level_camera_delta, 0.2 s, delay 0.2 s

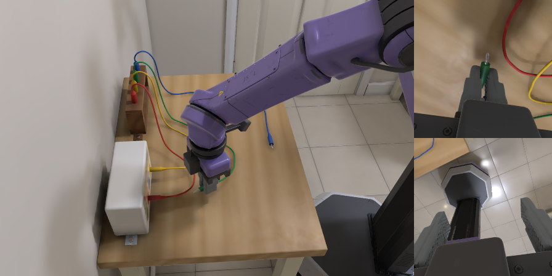R 258 322 935, 0 100 0, 17 0 99, 94. L 1 647 454, 0 100 1, -46 -1 89, 10. Base. Camera 693, 0 74 67, 100 0 0

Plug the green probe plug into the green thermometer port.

R500500500500500500500 L432501440500547501490 B500500500
